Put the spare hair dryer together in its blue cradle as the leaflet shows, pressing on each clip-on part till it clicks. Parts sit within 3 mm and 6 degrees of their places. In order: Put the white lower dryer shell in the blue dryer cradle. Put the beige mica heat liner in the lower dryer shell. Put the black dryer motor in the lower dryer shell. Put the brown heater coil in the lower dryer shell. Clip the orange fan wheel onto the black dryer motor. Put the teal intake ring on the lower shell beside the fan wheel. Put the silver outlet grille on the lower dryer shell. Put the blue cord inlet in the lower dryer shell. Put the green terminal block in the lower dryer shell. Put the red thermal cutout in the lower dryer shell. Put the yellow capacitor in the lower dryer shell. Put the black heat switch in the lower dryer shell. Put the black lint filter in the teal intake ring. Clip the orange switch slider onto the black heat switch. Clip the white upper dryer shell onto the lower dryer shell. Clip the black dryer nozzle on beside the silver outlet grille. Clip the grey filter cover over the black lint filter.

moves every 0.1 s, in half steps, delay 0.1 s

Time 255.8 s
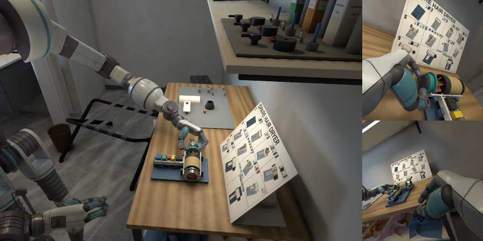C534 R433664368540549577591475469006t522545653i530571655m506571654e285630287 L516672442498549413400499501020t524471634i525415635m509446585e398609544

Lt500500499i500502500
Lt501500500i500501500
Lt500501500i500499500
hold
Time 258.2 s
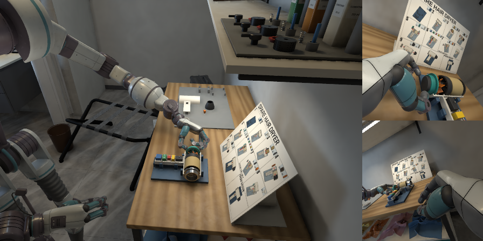C534 R433664368540549577591475469006t522545653i530571655m506571654e285630287 L516671444498549413400499501032t523478637i524405638m509446593e397609544

Lt500493497i501507497
Lt501491497i502510498
Lt500491499i501510500
Li501511500
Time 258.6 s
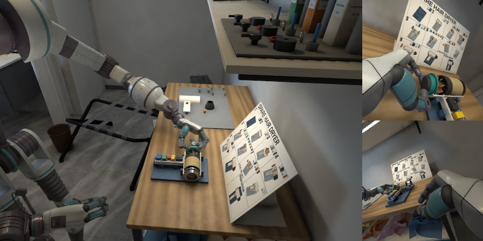C534 R433664368540549577591475469006t522545653i530571655m506571654e285630287 L516671444498549413400499501023t524472634i525412635m509446593e397609544

Lt500495500i501511500
Lt500494500i501505500
Lt500493500i501505500
Lt500492500i500504500
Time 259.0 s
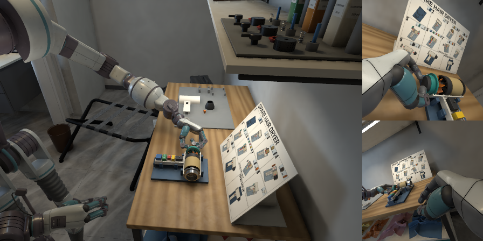C534 R433664368540549577591475469006t522545653i530571655m506571654e285630287 L516671444498549413400499501008t524464634i526425636m509446593e397609544

Lt500496500i500501500
Lt500502499i500503499m500500499
Lt500502500i500501500m500499500
Lt500498500
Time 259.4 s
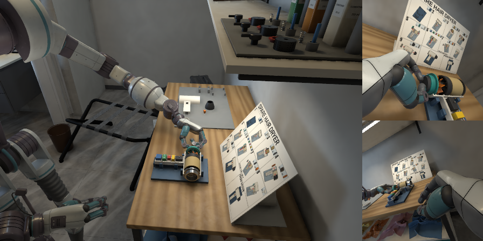C534 R433664368540549577591475469006t522545653i530571655m506571654e285630287 L516671444498549413400499501001t524458633i527427635m509446592e397609544

Lt500498500i500501500m500500501
Lt501495498i501504498m500500498
Lt500497500i500501500m500500501
L499500497t500498499i500501499m499500500
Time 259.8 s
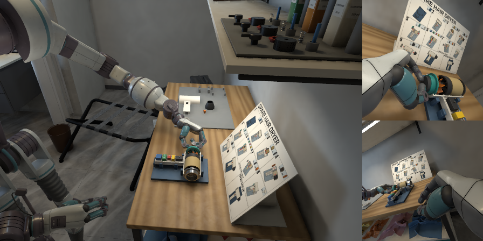C534 R433664368540549577591475469006t522545653i530571655m506571654e285630287 L516671444498549413400499501000t524456633i527431635m509446592e397609544

L499500490t500499501i500498501m500500501
L499500486
L499500486
L499500490
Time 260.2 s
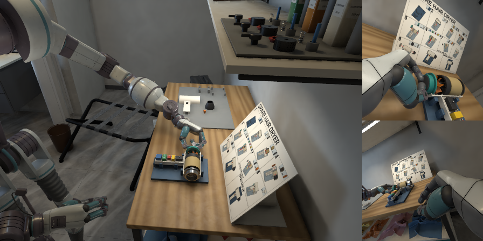C534 R433664368540549577591475469006t522545653i530571655m506571654e285630287 L516671441498549413400499501000t524455633i527429635m509446593e398609544

L499502495
Li499499500
hold
hold
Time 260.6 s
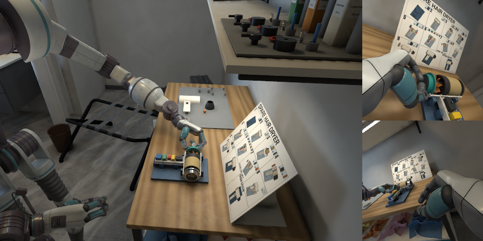C534 R433664368540549577591475469006t522545653i530571655m506571654e285630287 L516672441498549413400499501000t524455633i527429635m509446593e398609544

L500490512
L502476524i499500501e500476519
L502450527i500500501
L502430520
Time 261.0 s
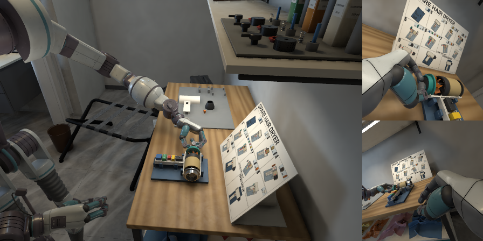C534 R433664368540549577591475469006t522545653i530571655m506571654e285630287 L516669443498549413400499501000t524455633i527428635m509446593e398606545

L501426510
L501440503
L500466500499502502500
hold
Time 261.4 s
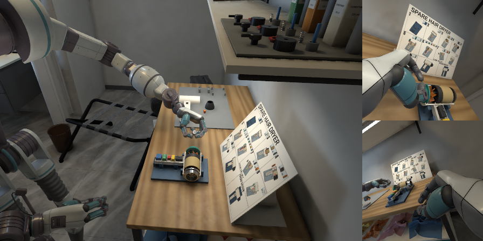C534 R433664368540549577591475469006t522545653i530571655m506571654e285630287 L516655446499550413400499501000t524455633i527428636m509446593e401593553

L498500499
hold
hold
Lt500505505i499495505
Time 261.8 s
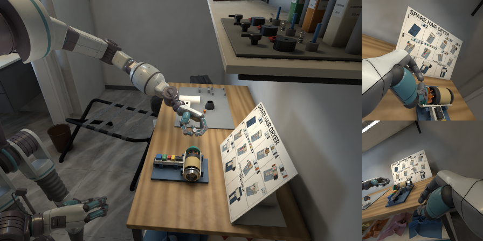C534 R433664368540549577591475469006t522545653i530571655m506571654e285630287 L516654446498549413400499502000t524455633i527428636m509446593e401592553

Lt500520516i496476517
Lt501541520i495455518
Lt496545514i496454510
Lt499536504i499471501
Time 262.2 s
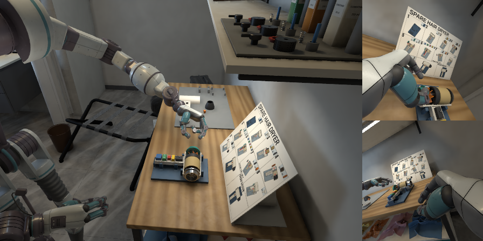C534 R433664368540549577591475469006t522545653i530571655m506571654e285630287 L516654446498549413400499502044t525484653i522394655m509446593e401592553

Lt497521498
Lt499510497i500494498
hold
hold
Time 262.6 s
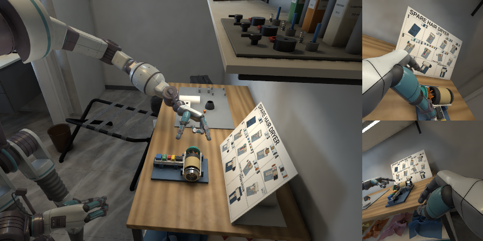C534 R433664368540549577591475469006t522545653i530571655m506571654e285630287 L516654446498549413400499502082t522512652i522374654m509446593e401592553

L507484509504500500500t500495502i500507502
L515468521509502501500t500491502i500512502
L532464545519504504500t500489501i500514501
L543478568529504506500t500489500i500512500e568370519
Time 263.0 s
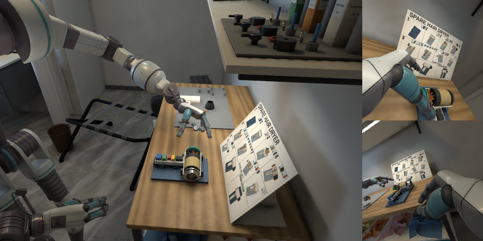C534 R433664368540549577591474469006t522545653i530571655m506571654e285630287 L518650449497553415400498503074t521508653i522381655m509446593e406581557

L554484586536502505500i500510500e567366512
L551494594538502506500i500510500
L543504596541500506500t500498498i500511500
L540504596542498504500t500495500i500511500
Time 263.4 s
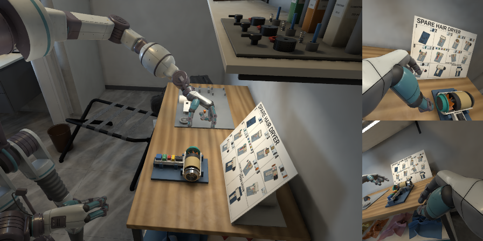C534 R433664368540549577591475469006t522545653i530571655m506571654e285630287 L527649465493570429400493504058t521498654i522393655m509446593e415563558

L535504598541496501500t500492500i500511500
L529508596539496500500t500490500i500511500
L524508596540494499500t500489500i501511500
L518508595540492499500t500489500i501511500
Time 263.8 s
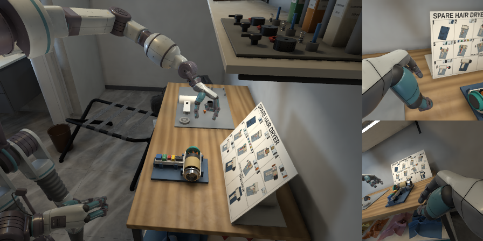C534 R433664368540549577591475469006t522545653i530571655m506571654e285630287 L534651486492587451400491499043t521490653i522407655m509446593e418554558

L513504594540492499500t500489500i500504500
L510502597539490500500t500489500i500504500
L505500596538488499500t500489500i500503500
L501496596538488499500t500489500
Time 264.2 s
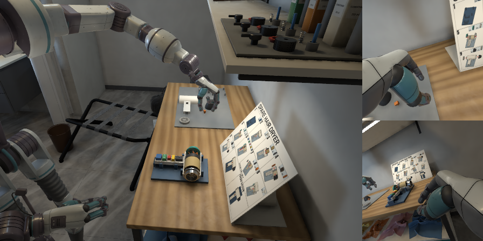C534 R433664368540549577591475469006t522545653i530571655m506571654e285630287 L538652508495597477401492490026t521477653i523415655m509446593e418549559

L495492597538486499500t500499500i500503500
L492490595537484501500t501496499i501507499m500500498
L490492587534484502500t500498500i500500501m500500501
L490496575529486501500t500498500i500500499m500500501
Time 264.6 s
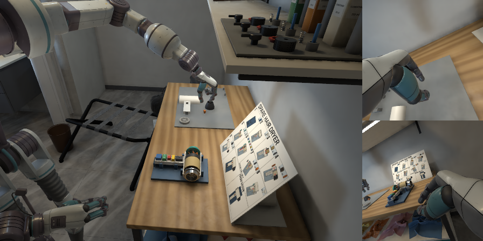C534 R433664368540549577591475469006t522545653i530571655m506571654e285630287 L537651530496600502402497478016t521470653i523420655m509446592e417542560

L490508555522490502500t500495499i500502499m500500499
L493516535513494501500t500498500i500498500m499500500
L495516516506496501500
Lm500500501
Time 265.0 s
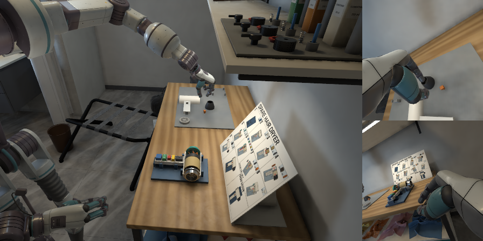C534 R433664368540549577591475469006t522545653i530571655m506571654e285630287 L535651544494598518404500470011t522465653i523422654m509446592e417541560

L498502499502500501500
hold
L501504498
L505516491
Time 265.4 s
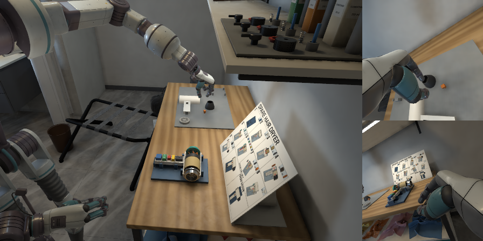C534 R433664368540549577591475469006t522545653i530571655m506571654e285630287 L535652545494598519405500470013t522465653i523419655m509446593e417542560

L507534485
L511556478
L514566476500498500500
L511566481
